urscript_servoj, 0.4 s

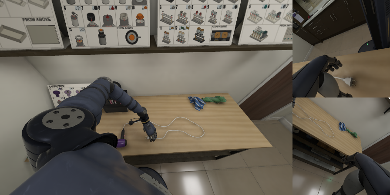R joints -21 119 -49 112 -121 -25 -157, 313 -482 282, 0 0 -100, 87 50 0, 96, tips 15 -12 123, 21 106 124, 4 106 125, -13 107 122, -28 104 102. L joints 61 45 -122 82 -46 31 70, 350 211 62, -1 1 -100, 30 95 0, 80, tips 15 1 124, 21 -94 126, 4 -95 125, -13 -95 121, -28 -96 107. Torso joints 937. Base. Head 37 49. Camera 112 47 846, 52 40 -75, 61 -80 0
servoj([-0.3589, 2.0816, -0.8581, 1.9481, -2.1195, -0.4291, -2.7424]) # right
rq_move(0) # right
set_thumb([0.015, -0.012, 0.123]) # right
set_index([0.021, 0.106, 0.124]) # right
set_middle([0.004, 0.106, 0.125]) # right
set_ring([-0.013, 0.107, 0.122]) # right
set_little([-0.028, 0.104, 0.102]) # right
servoj([1.0651, 0.7788, -2.1361, 1.4376, -0.7978, 0.5395, 1.2256]) # left
rq_move(42) # left
set_thumb([0.015, 0.001, 0.124]) # left
set_index([0.021, -0.094, 0.126]) # left
set_middle([0.004, -0.095, 0.125]) # left
set_ring([-0.013, -0.095, 0.121]) # left
set_little([-0.028, -0.096, 0.107]) # left
set_torso([0.937])
set_base([0.000, 0.000, 0.0000])
set_head([0.6499, 0.8507])

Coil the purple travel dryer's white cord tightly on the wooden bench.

servoj([-0.3598, 2.0814, -0.8571, 1.9472, -2.1201, -0.4293, -2.7415]) # right
servoj([1.0329, 0.8480, -2.1307, 1.5139, -0.7448, 0.3410, 1.3460]) # left
rq_move(43) # left
set_thumb([0.015, 0.000, 0.124]) # left
set_base([0.000, 0.000, -0.0004])
